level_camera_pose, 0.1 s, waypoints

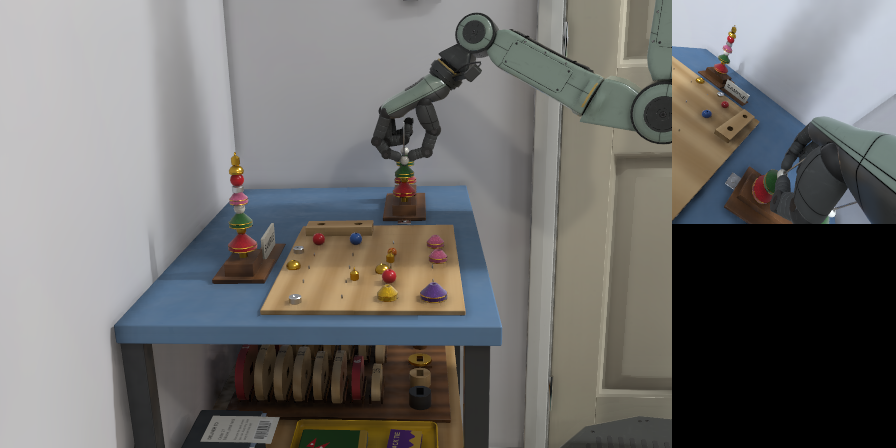R 113 291 1359, -6 100 0, -99 -6 11, 3, tips 22 39 129, 25 69 131, 8 53 82, -13 50 73. Base. Camera 1155, -1 29 96, 100 4 0
R528573590494600500401494511003t500500500i500500500m500500500r500500500 B500500500

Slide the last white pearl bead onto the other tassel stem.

R528573590493600500401493511008t500496500i499506500m500500503r500499503 B499500500
